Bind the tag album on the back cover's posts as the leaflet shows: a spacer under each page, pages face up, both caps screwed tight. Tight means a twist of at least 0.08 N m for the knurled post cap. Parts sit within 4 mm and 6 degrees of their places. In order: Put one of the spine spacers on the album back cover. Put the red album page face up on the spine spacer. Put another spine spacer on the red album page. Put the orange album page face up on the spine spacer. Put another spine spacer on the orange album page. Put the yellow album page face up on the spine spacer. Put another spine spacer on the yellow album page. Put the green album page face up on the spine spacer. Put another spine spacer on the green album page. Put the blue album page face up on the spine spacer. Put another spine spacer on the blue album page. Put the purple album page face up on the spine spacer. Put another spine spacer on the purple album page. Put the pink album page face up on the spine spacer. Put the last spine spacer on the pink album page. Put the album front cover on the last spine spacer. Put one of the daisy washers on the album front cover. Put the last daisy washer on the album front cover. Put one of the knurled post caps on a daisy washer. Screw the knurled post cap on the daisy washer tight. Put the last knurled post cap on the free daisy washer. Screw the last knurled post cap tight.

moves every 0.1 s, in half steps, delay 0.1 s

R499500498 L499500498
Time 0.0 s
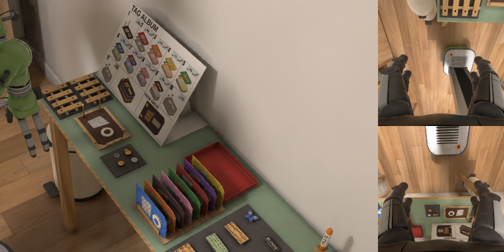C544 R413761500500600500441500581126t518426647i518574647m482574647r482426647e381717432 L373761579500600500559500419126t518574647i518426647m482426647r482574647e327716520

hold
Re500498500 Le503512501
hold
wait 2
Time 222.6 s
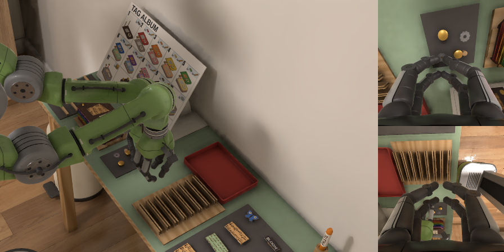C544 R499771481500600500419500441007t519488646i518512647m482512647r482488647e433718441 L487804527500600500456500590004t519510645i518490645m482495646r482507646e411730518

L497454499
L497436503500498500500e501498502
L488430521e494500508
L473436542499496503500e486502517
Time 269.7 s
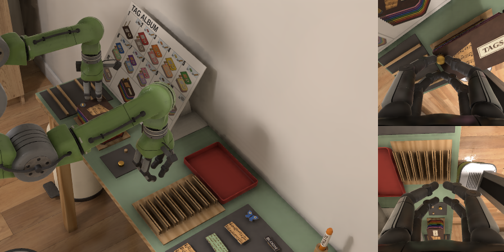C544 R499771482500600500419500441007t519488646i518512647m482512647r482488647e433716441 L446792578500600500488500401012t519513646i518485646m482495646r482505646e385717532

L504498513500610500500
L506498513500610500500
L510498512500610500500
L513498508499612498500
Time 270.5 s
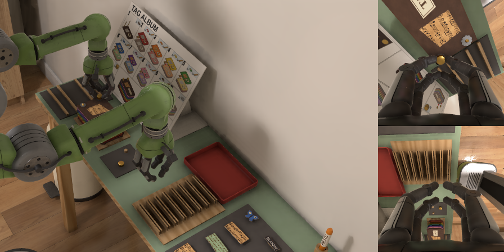C544 R499771482500600500419500441007t519488646i518512647m482512647r482488647e433716441 L451793582500600500406500533012t519513646i518485646m482495646r482505646e390721535

L514496491500610500500
L511498488500610500500
L508498487500610500500
L506498486500610500500
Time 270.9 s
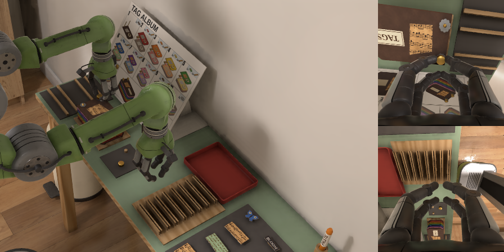C544 R499771482500600500419500441007t519488646i518512647m482512647r482488647e433716441 L454792579500600500462500592012t519513646i518485646m482495646r482505646e391724535

L503498482500610500500
L498498482500610500500
L496498482500610500500
L493498483500610500500
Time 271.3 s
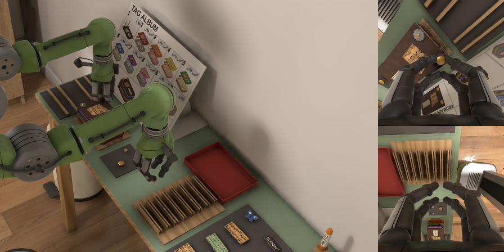C544 R499771481500600500419500441007t519488646i518512647m482512647r482488647e433716441 L454793576500600500533500594012t519513646i518485646m482495646r482505646e390727533

L489498485500610500500
L488498487500610500500
L486498490500606500500
L487498493500588500500
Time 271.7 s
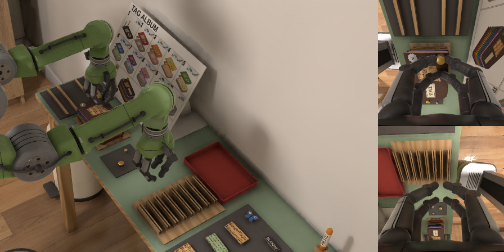C544 R499771481500600500419500441007t519488646i518512647m482512647r482488647e433716441 L452792574500600500595500531012t519513646i518485646m482495646r482505646e387730531

L488498495500566500500t500490495i500514494m500514493r500486493
L493498498500536500500t500496499i500505499m500505498r500495498
L497498499500512500500t500501500i500499500m500499500r500501500
Lt500501500i500499500m500499500r500501500
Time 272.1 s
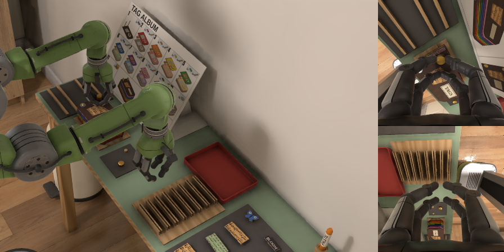C544 R499771481500600500419500441007t519488646i518512647m482512647r482488647e433716441 L451792573500600500600500508016t519515646i518483647m482493646r482507646e386731530

Lt500502500i500499500m500498500r500502500
Lt500502500i500498500m500498500r500502500
Lt500506500i500495500m500493500r500507500
Li500494499m500489500r500511500
Lt500502500i500496500m500490500r500510500
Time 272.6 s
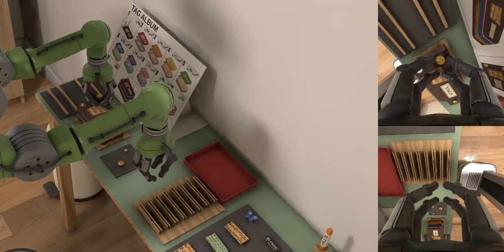C544 R499771481500600500419500441007t519488646i518512647m482512647r482488647e433716441 L451792573500600500600500509025t519520646i518479647m482487646r482513646e387731530

Li500499500
Li500502500m500496500
Lr500502500
L497498499500496500500t499501500i500502500
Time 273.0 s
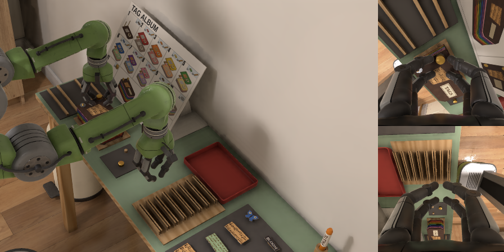C544 R499771481500600500419500441007t519488646i518512647m482512647r482488647e433716441 L451792573500600500600500509025t519519646i518479646m482480646r482519646e386731530

L502498499500474500500
L506498500500448500500
L509498503500422500500
L511498507500400500500
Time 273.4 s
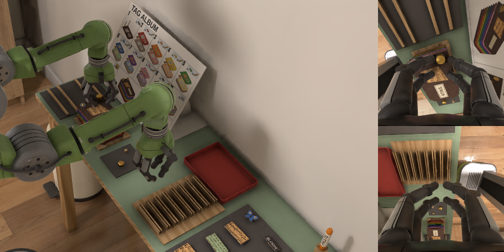C544 R499771481500600500419500441007t519488646i518512647m482512647r482488647e433716441 L452792574500600500590500544025t518520646i518480646m482480646r482520646e388729531

L511498509500392500500
L510498512500390500500
L505498515500390500500
L501498516500390500500
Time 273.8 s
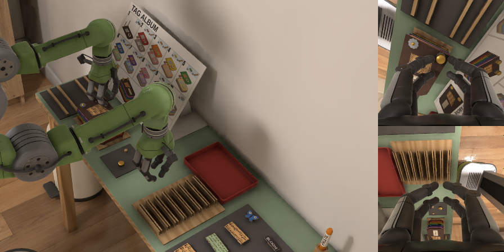C544 R499771481500600500419500441007t519488646i518512647m482512647r482488647e433716441 L455792577500600500527500596024t518520646i518480646m482480646r482520646e391726533

L499498515500390500500
L496498514502390499500
L492498513502390499500
L490498514500390500500
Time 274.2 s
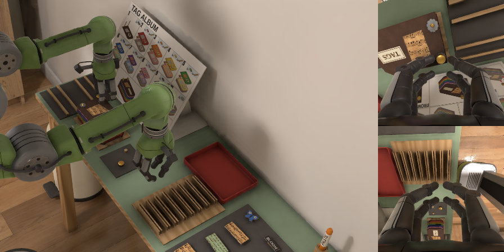C544 R499771481500600500419500441007t519488646i518512647m482512647r482488647e433716441 L454792580500600500447500585024t518520646i518480646m482480646r482520646e391723535

L487498511500390500500
L483500507500390500500
L482500504500390500500
L482498502500390500500
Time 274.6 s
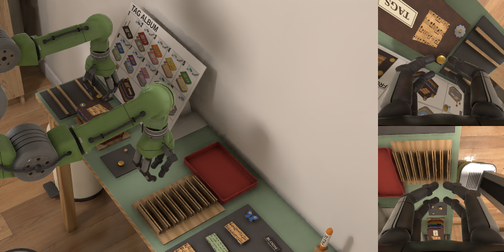C544 R499771481500600500419500441007t519488646i518512647m482512647r482488647e433716441 L451792582500600500401500517024t518520646i518480646m482480646r482520646e390720535

L482498497500390500500
L483498493500390500500
L484498490500390500500
L486498490500390500500
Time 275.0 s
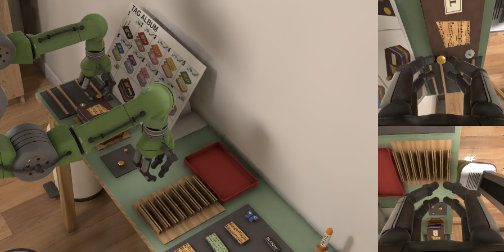C544 R499771481500600500419500441007t519488646i518512647m482512647r482488647e433716441 L447792581500600500422500438024t518520646i518480646m482480646r482520646e387718534

L489500487500390500500
L491500484500392500500
L495498483500390500500
L498498482500390500500
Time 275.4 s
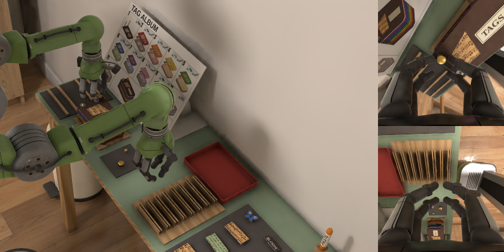C544 R499771481500600500419500441007t519488646i518512647m482512647r482488647e433716441 L446792577500600500504500400024t518520646i518480646m482480646r482520646e385715532

L500500481500390500500
L505500484500390500500
L508498485500390500500
L511498488500394500500
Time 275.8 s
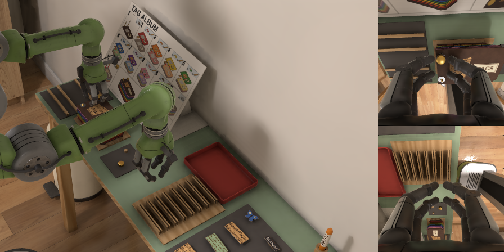C544 R499771481500600500419500441007t519488646i518512647m482512647r482488647e433716441 L447792574500600500570500429024t518520646i518480646m482480646r482520646e386711531

L510498491500412500500
L509498495500434500500t500498500i500502500m500502500r500498500
L503498497500464500500t500495500i500505500m500504500r500496500
L499500498500488500500
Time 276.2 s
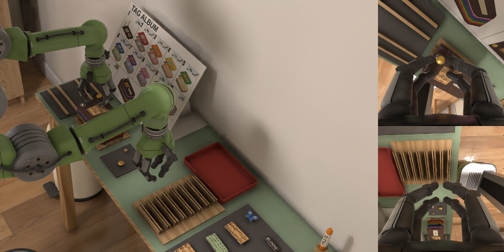C544 R499771481500600500419500441007t519488646i518512647m482512647r482488647e433716441 L449792573500600500596500473019t518517646i518482647m482482646r482518646e388709531

L497498499t500495500i500505500m500504500r500496500
Lt500495500i500499500m500504500r500496500
Lt500498500i500499500m500504500r500496500
Lt500501500m500504501r500496501
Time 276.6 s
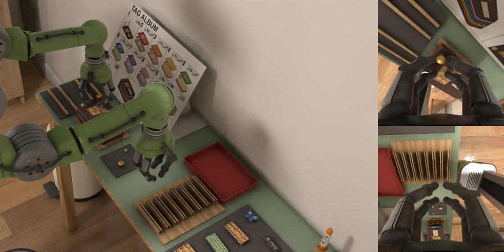C544 R499771481500600500419500441007t519488646i518512647m482512647r482488647e433716441 L449792573500600500596500473016t518514647i518482647m482486646r482514646e387709531

L497500499m500504501r500496501
Lm500505500r500495500
Lm500506500r500494500
Lm500506500r500494500
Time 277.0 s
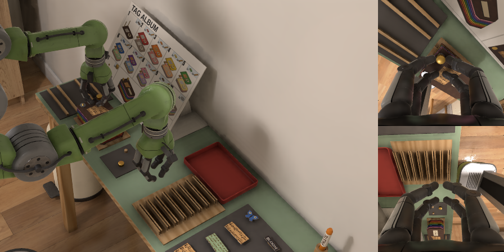C544 R499771481500600500419500441007t519488646i518512647m482512647r482488647e433716441 L449792573500600500596500473018t518516647i518482647m482492647r482508647e387709531

Lt500498499i500502499m500502499r500498499
Lt500492498i500511497m500508496r500492496
Lt500497500i500503500m500503499r500497499
L497498499500504500500t500499499i500502499m500503499r500497499
L494498502500526500500t500494497i500509496m500510496r500490496
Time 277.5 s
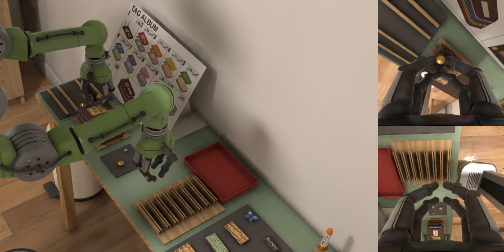C544 R499771481500600500419500441007t519488646i518512647m482512647r482488647e433716441 L449792573500600500595500469015t518515647i518484647m482493647r482507647e387709531

L492500502500552500500t500488495i500517493m500518491r500482491
L489498506500580500500t500486494i500519492m500520489r500480489
L486498509500600500500
L489498512499608498500
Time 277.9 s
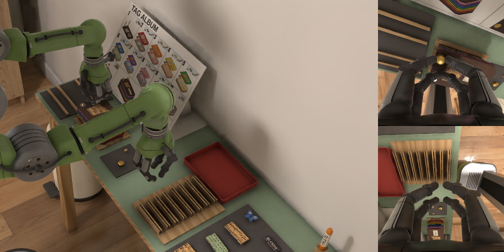C544 R499771481500600500419500441007t519488646i518512647m482512647r482488647e433716441 L447792575500600500566500425012t518513646i518485646m482495646r482505646e386711531

L492498513499610498500
L494498514502610499500
L497498516502610499500
L501498516500610500500
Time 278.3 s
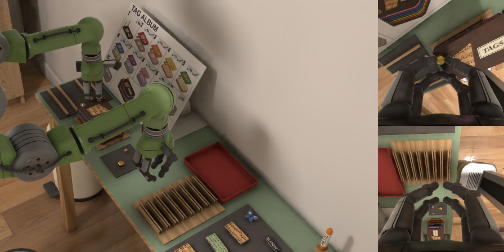C544 R499771481500600500419500441007t519488646i518512647m482512647r482488647e433716441 L446792578500600500478500403012t518513646i518485646m482495646r482505646e386714532

L505498515500610500500
L509498514500610500500
L510498512500610500500
L513498508502610499500
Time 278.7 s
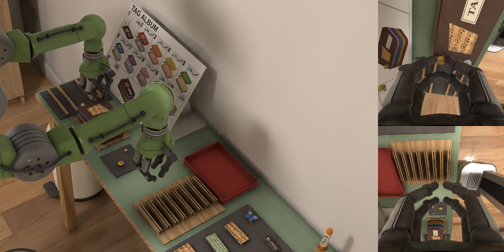C544 R499771481500600500419500441007t519488646i518512647m482512647r482488647e433716441 L448792581500600500413500451012t518514646i518485646m482495646r482505646e388716534

L514498504502610499500
L515498501500610500500
L516498499500610500500
L515498495500610500500
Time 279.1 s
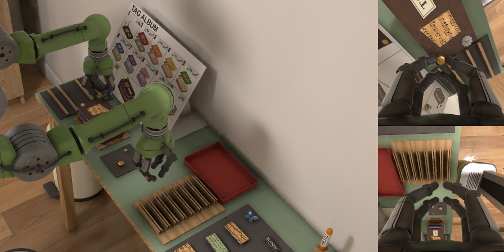C544 R499771482500600500419500441007t519488646i518512647m482512647r482488647e433716441 L452792582500600500406500533012t518513646i518485646m482495646r482505646e390719535

R498500501 L514498491500610500500
R492500509501500502500 L513498488499612498500
R486502521 L510500484500610500500
R477506539505500503500 L505498484500610500500
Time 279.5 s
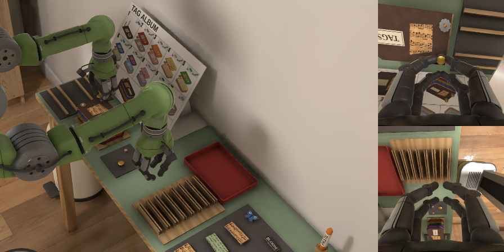C544 R497772484499600500419500441007t519488646i518512647m482512647r482488647e433716442 L454793580500600500452500588012t518513646i518485646m482495646r482505646e392721535

R469510556508500504500 L503498484500610500500
R462514571508500504500 L499500484500610500500
R456516581508500506500 L496498482500610500500
R454514586508500506500 L493498483500610500500
